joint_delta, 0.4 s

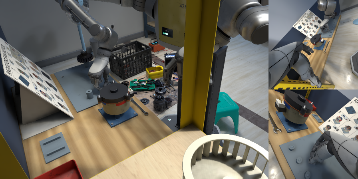R joints 92 62 -101 135 -137 62 -85, 471 -143 7, 0 0 -100, 97 25 0, 0, tips 18 40 122, 19 60 124, 7 48 70, -11 46 62. L joints 117 107 -117 130 -65 43 161, 411 268 187, -1 0 -100, -61 79 0, 104, tips 9 10 133, 26 -112 134, 7 -112 135, -11 -43 71. Torso joints 661. Base. Camera 901 583 553, -53 -63 -56, -72 69 -8

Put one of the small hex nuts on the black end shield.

R516510504505522498491501t500504499i501497499m500499501r500500502 L500500500500500500500499t500500501i500500500m500499500r500500500 B500500500
